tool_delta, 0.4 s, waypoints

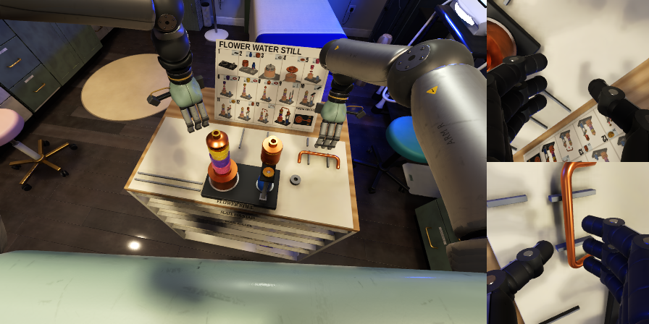R 285 579 451, -8 91 -40, -16 -41 -90, 28, tips 0 -23 144, 23 22 147, 0 22 147, -23 22 147. L -154 461 443, -1 100 0, -51 -1 86, 40, tips 0 30 145, 23 -28 146, 0 -28 146, -23 -28 146. Base. Head 3 58. Camera 1515, 0 85 53, 100 0 0

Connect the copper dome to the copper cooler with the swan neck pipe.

R501498502500500502499t500500500i500500500m500500500r500500499 L500500500t500500500i500500500m500500500r500500500 B500500500
